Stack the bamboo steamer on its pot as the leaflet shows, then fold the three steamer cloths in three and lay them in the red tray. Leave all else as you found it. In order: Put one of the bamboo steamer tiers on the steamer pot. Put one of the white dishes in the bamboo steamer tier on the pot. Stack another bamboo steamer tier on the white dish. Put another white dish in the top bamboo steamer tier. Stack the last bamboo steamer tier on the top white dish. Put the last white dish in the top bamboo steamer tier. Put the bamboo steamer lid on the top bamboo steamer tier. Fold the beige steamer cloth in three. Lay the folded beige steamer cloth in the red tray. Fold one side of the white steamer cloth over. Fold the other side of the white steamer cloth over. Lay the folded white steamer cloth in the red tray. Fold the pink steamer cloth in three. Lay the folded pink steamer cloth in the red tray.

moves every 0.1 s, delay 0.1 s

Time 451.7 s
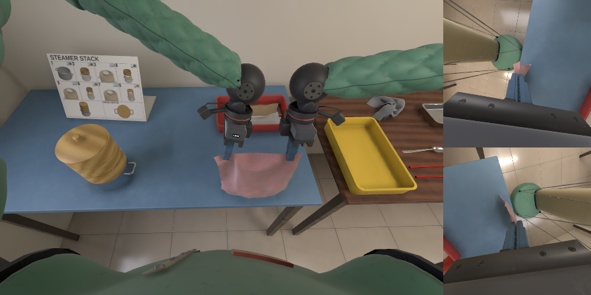C555 R548624324499595469500469405002e666537315 L501623325481593470500531595002e403512358 E500555

R499507512497500500500 L500508511497500500500e498516504
R499507517 L499507516498500500500e499513503
R499507518499500500500 L499507518
R499507518 L499507519
R499507519499500500500 L499508518499500500500
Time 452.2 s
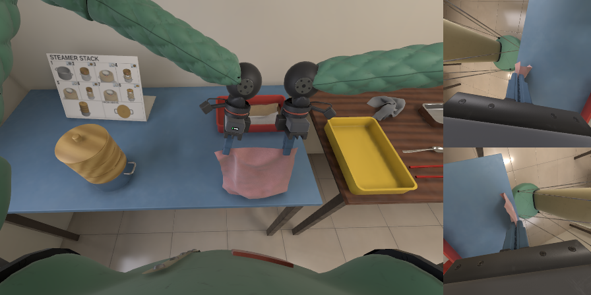C555 R548629333499593464500464407002e663540319 L502629334481592465500536593002e401519359 E500555

R499508519 L499509518
R499509518499500499500e491503511 L500510518e503512504
R500509517e490503511 L500510516499500500500e504511504
R499511517499500500500e490506511 L500510516e504514504
R498513516 L500512516499500500500e503515504
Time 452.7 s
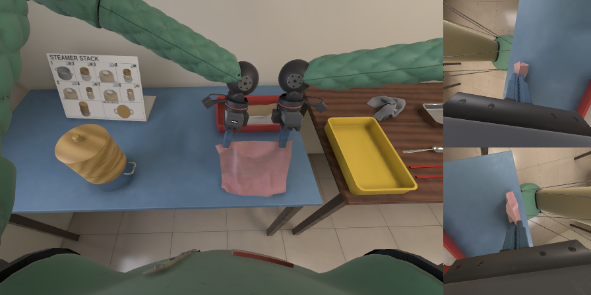C555 R548635343500593462499462407002e660541322 L502634343481591463500538593002e402523360 E500555

R497514516499500500500 L500514516e506516505
R498514516499500500500 L500515516499500499500e506519505
R498515516499500500500 L498515516499500499500e505519504
R498516516499500500500 L497515516499500500500e505519504
R499515516499500500500 L498514515499500500500e507517504
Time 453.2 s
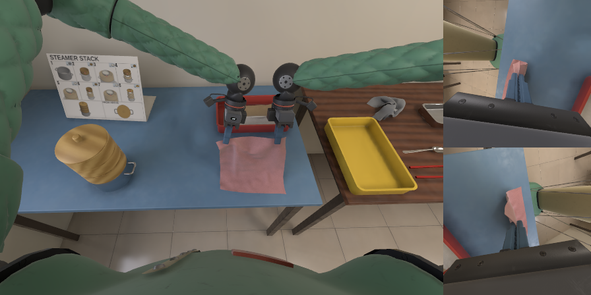C555 R547643352499592460500460408002e656545327 L502643352481590461501540592002e403530362 E500555

R500515516499500500500 L498514515499500500500
R500516515 L499515515499500500500
R499515514499500500500 L500516515
R499514513 L499516514499500500500
R499514512499500499500 L499515513
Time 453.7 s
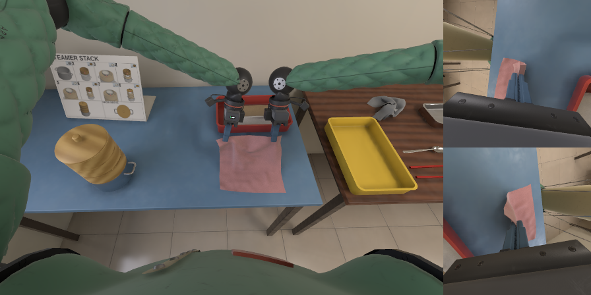C555 R548653362499590457500457410002e650551332 L502653362480589458501543591002e405539363 E500555

R500515510 L499514511499500500500e508515503
R501515510499500500500 L499514510e509515503
R501514511 L500514510499500500500e509518503
R500514510499500500500 L499514510e510518503
R499514510e492509507 L499515510499500500500e509518502
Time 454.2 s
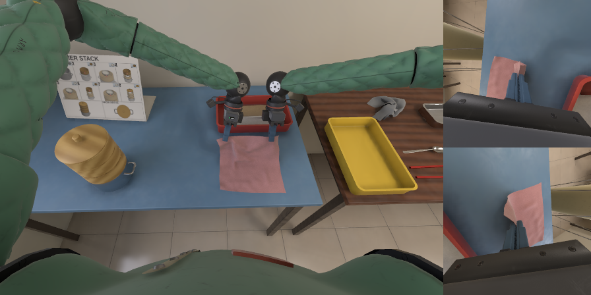C555 R548662368499590456500456410002e647555335 L502661368480588457501544590002e408544364 E500555

R499514511499500500500e486510511 L499516510e509519503
R498513511e485511511 L499515510499500499500e508519503
R498513510499500500500 L499514510
R499514510 L499515510499500500500
R500511509499500500500 L500513509
